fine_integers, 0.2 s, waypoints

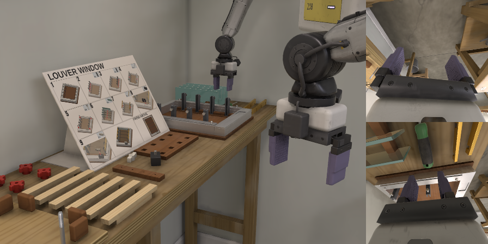R 192 -655 108, 3 4 -100, -84 55 0, 45. L 267 403 198, 0 0 -100, -58 82 0, 94. Base. Camera 527 1003 453, -10 -95 -28, -99 10 0
19199,-65490,10818,-14666,27213,355,4532,26721,40279,19819,9507,-29932,16,9400,0,0,0

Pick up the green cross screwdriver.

19025,-65472,7093,-14674,27156,413,4532,26748,40302,19838,9507,-29936,10,9400,-33,-27,0
